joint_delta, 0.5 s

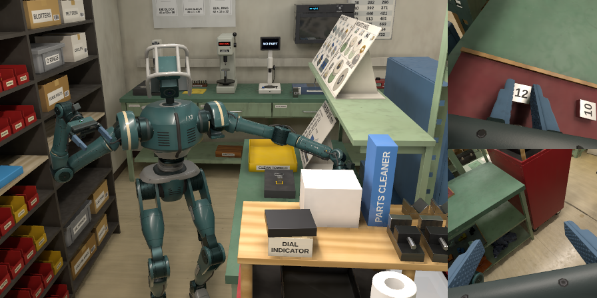R joints 5 61 66 131 -68 103 3, 290 -357 345, 71 48 -52, 57 -82 1, 110. L joints 52 64 -47 43 -71 53 -55, 575 608 31, 67 -19 -72, -27 -96 0, 23. Torso joints 345. Base. Camera 1907 -429 887, -88 32 -35, 35 94 -2

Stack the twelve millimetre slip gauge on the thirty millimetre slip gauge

R500500501500500500500500 L480597500656505503584477 B500500500
